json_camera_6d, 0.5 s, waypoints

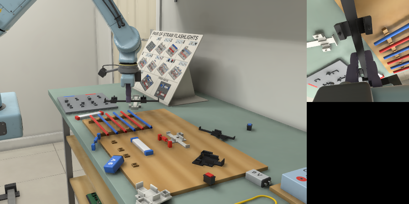R -86 -16 1071, -1 96 27, 4 27 -96, 13. Base. Camera 333, 0 -96 -27
{"arm": {"position": [-0.086, -0.016, 1.071], "rotation": [0.999, -0.001, 0.040, 0.038, 0.272, -0.962], "gripper": 0.013}, "base": [0.000, 0.000, 0.000]}

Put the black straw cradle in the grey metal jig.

{"arm": {"position": [-0.146, -0.030, 1.123], "rotation": [0.550, -0.217, 0.806, 0.835, 0.152, -0.529], "gripper": 0.000}, "base": [0.000, 0.000, 0.000]}
